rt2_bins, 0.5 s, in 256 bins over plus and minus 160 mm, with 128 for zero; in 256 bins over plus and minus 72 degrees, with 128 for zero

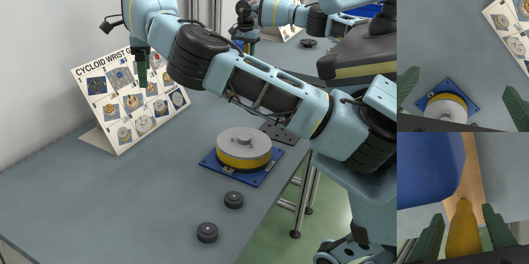R 637 -467 131, -2 -3 -100, 100 2 -2, 50. L 618 188 302, 0 0 -100, 60 -80 0, 110. Base. Camera 12 855 688, 46 -70 -54, -84 -54 0

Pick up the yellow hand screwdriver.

0 129 128 127 128 128 127 254 128 128 128 128 128 128 1 128 128 128
